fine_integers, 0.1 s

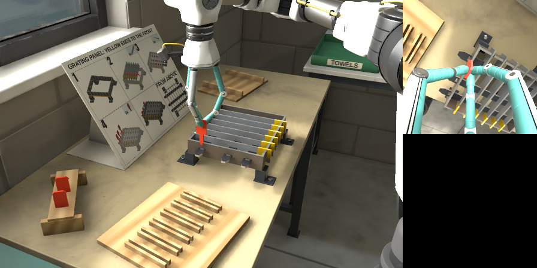R 441 -266 137, -2 0 -100, -33 -94 1, 0, tips 0 -8 199, 4 3 199, -4 3 198. Base. Camera 359 556 569, 9 -87 -49, -99 -10 0
44137,-26571,13661,30928,-5247,-347,0,0,-817,19855,376,315,19893,-392,342,19835,0,0,0

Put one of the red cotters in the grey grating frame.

44132,-26591,13188,30931,-5243,-353,2116,0,963,19153,-1784,-1058,18734,1752,-1014,18768,2,14,1
